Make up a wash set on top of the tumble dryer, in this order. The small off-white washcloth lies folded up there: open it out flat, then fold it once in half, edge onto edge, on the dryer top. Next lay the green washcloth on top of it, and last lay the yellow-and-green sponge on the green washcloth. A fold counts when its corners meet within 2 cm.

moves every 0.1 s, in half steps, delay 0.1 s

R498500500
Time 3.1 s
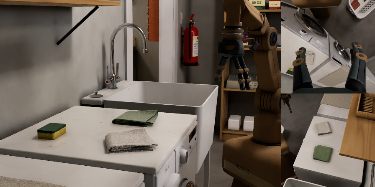C512 R562552525500600500542500409106t500437622i510562623m490562623e594523557

R482504509496524501500t500506500i500494500m500494500
R457510519492562502500t500512500i500489500m500489500
R442514523488584503500i500489500m500489500
R438514524487590505500t500510499i500490499m500490499
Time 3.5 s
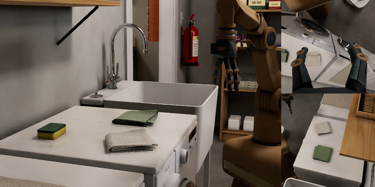C512 R556553527499600496513497401096t500445623i510554624m490554624e593523559

R438514524487590505500t500507499i500490499m500490499
R438514524489590505500t500506500i500489500m500489500
R438514524488590503500t500505500i500488500m500488500
R438514524487590505500t500506500i500494500m500494500
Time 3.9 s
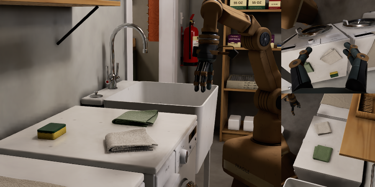C512 R543557532491599491448487416075t500453622i510543623m490543623e590523561

R438514525487592505500t500507500i500495500m500495500
R440516525489592505500t500508500i500497500m500497500
R438520524484590504500t500501500i500496500m500496500
R436526524478588503500t500512500i500486499m500486499
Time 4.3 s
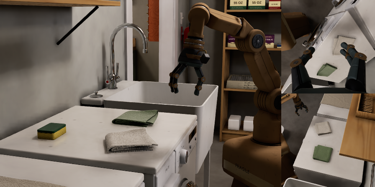C512 R530560537482598490407480470061t500461622i510536623m490536623e585525562

R436528524472586503500t500501500i500499500m500499500
R438530524472586503500t500503500
R438532525472586503500
R438532524472586503500
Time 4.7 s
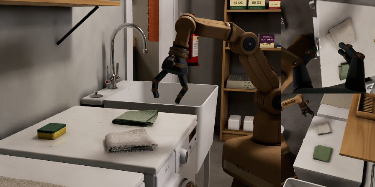C512 R516567542473595486410480537054t500464622i510533623m490533623e581527564

R438532524472588503500
R440532523472588503500
R440532523470586503500
R437532522472586503500
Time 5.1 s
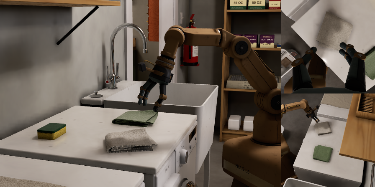C512 R502574547463592487453493588056t500465622i510534623m490534623e576530565

R454524515480564503500
R479512507490528502500
hold
hold
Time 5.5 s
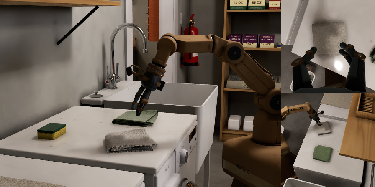C512 R495578549458590490489505599056t500465622i510534623m490534623e571534565

R496504501502500500500
R485528499506502501500
R476556496510504500500
R472568495512504497500
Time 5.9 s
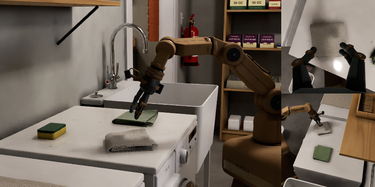C512 R494581549457590493489503599056t500465622i510534623m490534623e569535565

R472566496512502499500
R481554498508500500500
R491540498504500499500
R496532501
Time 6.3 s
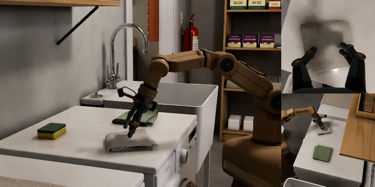C512 R488595548458591501491495599056t500465622i510534623m490534623e564543561

R500528502500502500500
R510516506499508496500
R518504508500516490500
R525500510499522488500
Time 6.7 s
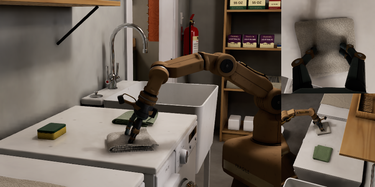C512 R489600549460591502494495600056t500465622i510534623m490534623e563544561

R528502512497524486500
R530502511496526484500
R532502513496528484500t500499500m500501500
R532502513496526484500
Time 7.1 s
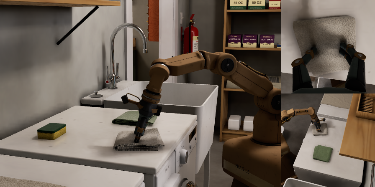C512 R496600551471596508514496599055t500465622i510534623m490534623e564543561

R530502513494524485500
R526502512494522485500
R521502509495518487500
R512502505496512491500
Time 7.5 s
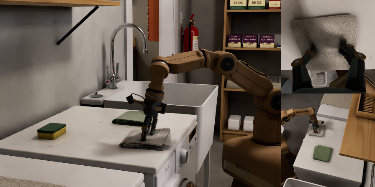C512 R502600553482598508529498596056t500464622i510534623m490534623e564542562

R505496503499504496500
R500478502m500502500
R499460506
R496458524501500504500m500501500
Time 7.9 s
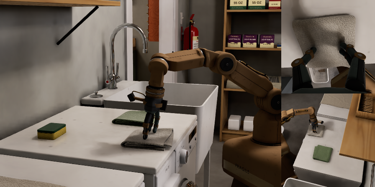C512 R504597554486599507534498594057t500464622i510534623m490535623e564543562

R491466548501500506500
R489478573502500510500m500499500
R487488590503500514500
R487490596505500513500
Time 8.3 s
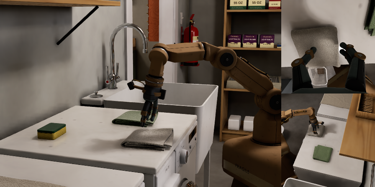C512 R502590566480598508534499594057t500464622i510534623m490535623e565539567

R487490596505500513500
R487492596505500513500
R485492598505500513500
R485490596505500513500
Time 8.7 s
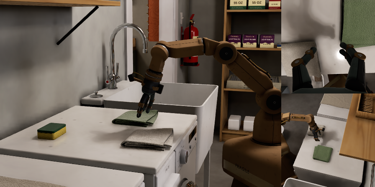C512 R499588587471595511534500594057t500464622i510534623m490535623e568535575

R485490596506500515500
R485490596506500515500
R487492590503500514500
R491496556
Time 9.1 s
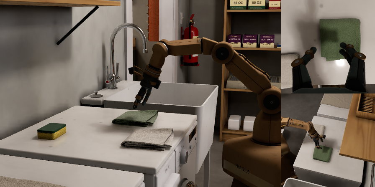C512 R496586608461591513534501594057t500464622i510534623m490535623e569536584

hold
hold
R498500499502500501500
hold
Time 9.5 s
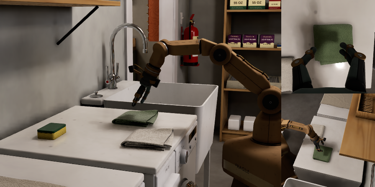C512 R495586613459590514534501594057t500464622i510534623m490535623e568538587

hold
R500500500
R500498500
Re496518501
Re494532501
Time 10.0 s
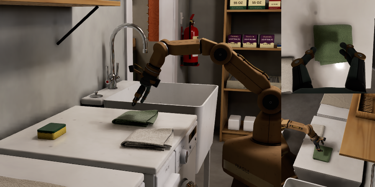C512 R495585613458590514534500594057t500464622i510534623m490535623e569538587

Re494540501
Re490542502
Re488548503
Re485550506
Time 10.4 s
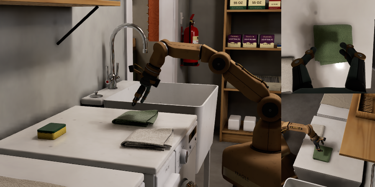C512 R495585613458590514534500594057t500464622i510534623m490535623e568546588

Re483548506
R498502500e485540506
Re490522502
hold
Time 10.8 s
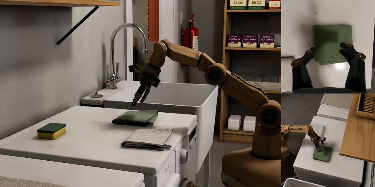C512 R495586613458590514534500594057t500464622i510534623m490535623e565556589

hold
R516516504500496492500t500496500i500504500m500504500
R532530506500492484500t500491500i500510500m500509500
R537534509500490482500m500509500
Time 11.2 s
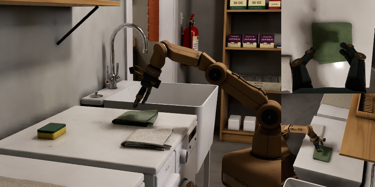C512 R497588614462591514532499595060t500462622i510536623m490536623e565555589

R535534510500490482500
R529536507501492485500
R517534504500494490500
R508532500
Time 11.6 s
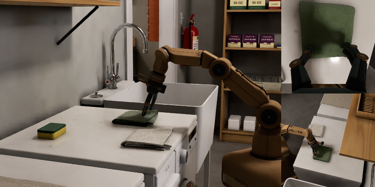C512 R505596615472595511525496597074t500455622i510544623m490544623e569551589

R500530500
R490518492502498501500
R482506486503498503500
R475502481502496508500
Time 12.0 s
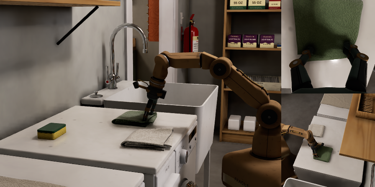C512 R504600614472595512523495597074t500456622i510544623m490544623e569551589

R470502480502496510500
R468502477502496510500t500498500
R466502478502494510500
R465502476503494512500
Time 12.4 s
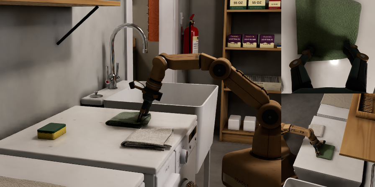C512 R499600611466593512521495598074t500456622i510544623m490544623e568551587

R465502476503494512500
R465502476503494512500
R465502476503494512500
R468502477503496512500t500498499
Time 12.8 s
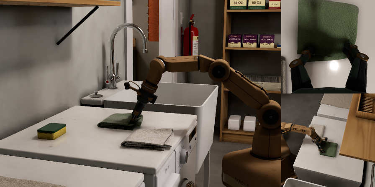C512 R491600605457590513517494598075t500455622i510544623m490544623e567552584

R470502479502496510500
R472502480502496510500
R475502483502496508500t500498500
R485502491m500500501
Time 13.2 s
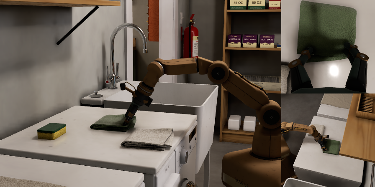C512 R485600600451586513514493599075t500455622i510544623m490544623e565553582

R493502498
R496502501500500502500
Rm500501500
R498502500
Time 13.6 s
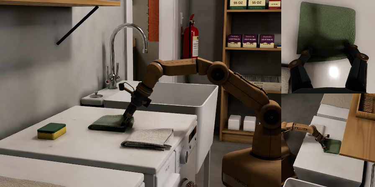C512 R484600600449585513514493599075t500455622i510544623m490544624e565554582

hold
R497502497
R490502484500496502500
R482502469501492504500
R476502461499488506500t500498501
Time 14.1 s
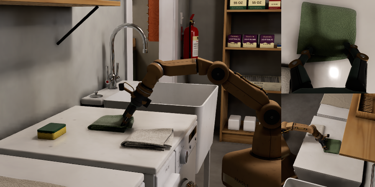C512 R483600598448585513512493599075t500455622i510544623m490544624e565554581

R474502455499488506500
R473502449502488508500m500501499
R472504445502486508500
R474504443500486508500
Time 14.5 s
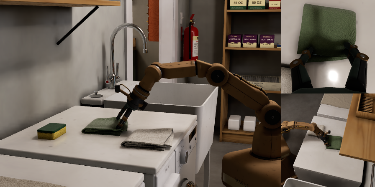C512 R479600590444582509506493600075t500455623i510544623m490544623e563555578

R473502439500486510500t500498499
R472502437500486510500
R474504434499486511500
R473504432499486513500
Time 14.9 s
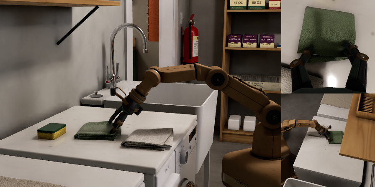C512 R472600575437578504495491599075t500455622i510544623m490545623e561557573

R473504432499486513500m500500501
R473502432498486515500
R474504434498486517500
R472504435498486517500t500497500
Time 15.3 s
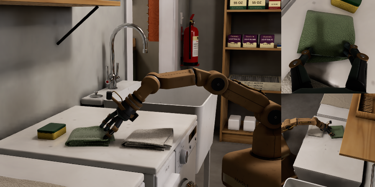C512 R467600561430571496486491599075t500455622i510544623m490545623e560560568

R468504438497486519500
R466504447497490519500
R467504457497494521500
R460504471494496526500
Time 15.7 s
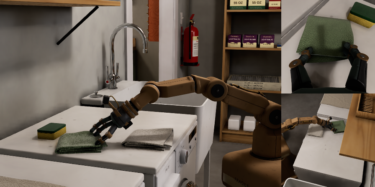C512 R461600547422561489478490597075t500455622i510544623m490544623e557566564

R453506483493498531500
R449506494495500536500
R452506499493500537500
R470506503494498524500
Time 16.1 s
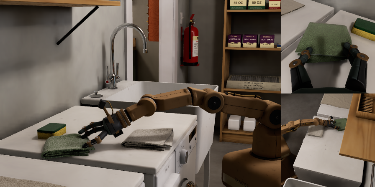C512 R451600543410542485479489597076t500454622i510544623m490544624e554576562

Rt500499499m500501499
R497502503
hold
Rt500501500m500502500
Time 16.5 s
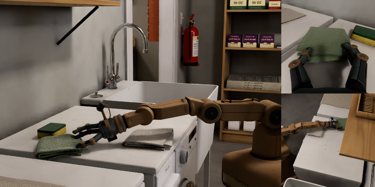C512 R448601543406531483479490597076t500453622i510544623m490543623e553583562

R499502502
R497502511500502502500
R495502520500504502500m500502500
R496502526501504498500t500501501
R499502529501506494500m500502500
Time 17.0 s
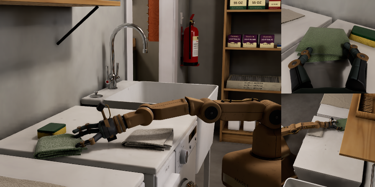C512 R447601545406530485481489598076t500454622i510544623m490544623e553583563

R503502528501506489500
R509500527502504485500
R513500526502504485500
R514500525502504485500
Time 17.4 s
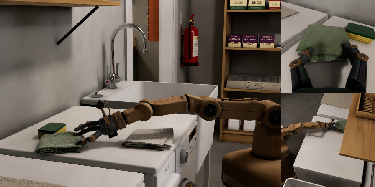C512 R448601550408537488483489598075t500455622i510544623m490544623e553580565

R516500523502504485500
R514500517501502485500
R509502510
hold
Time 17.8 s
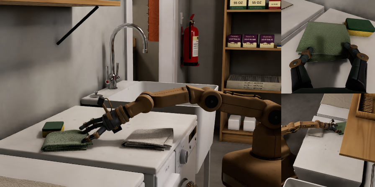C512 R452600555412547491484490598075t500455623i510544623m490545623e554573566

hold
hold
R494502493500500502500
R488502484500498508500t500499499
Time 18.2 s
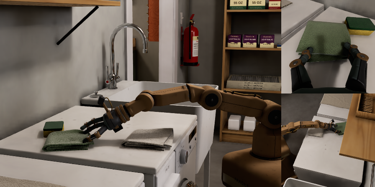C512 R452601555413548491484490598075t500455623i510544623m490545623e554573567

R479504482498498517500
R472504486497498523500
R476504496497500521500
R483504504498500515500m500499500
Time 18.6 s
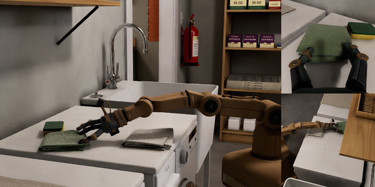C512 R448601552408538490484489598075t500456622i510544623m490545623e553579565

R490504511500502508500
R494502516
R497500521500504498500t500499501
R499502529501506494500
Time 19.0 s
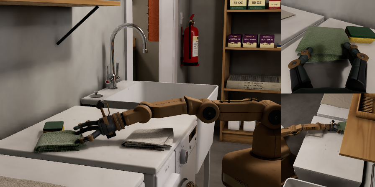C512 R446601554406531490486489598075t500454622i510544623m490544623e552584566

R502502533501508494500e500482510
R505500536500508492500
R509500537501508487500t500501500m500502500
R511502538501508485500
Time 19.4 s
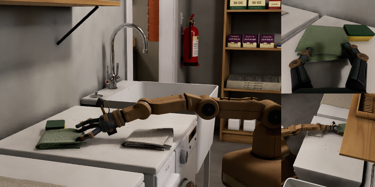C512 R447601560407536495491490599076t500453622i510544623m490543623e553580568

R514502540501510485500
R516500541501510485500t500501500m500502500
R520500540500510484500m500503500
R522500540500510484500t500501500
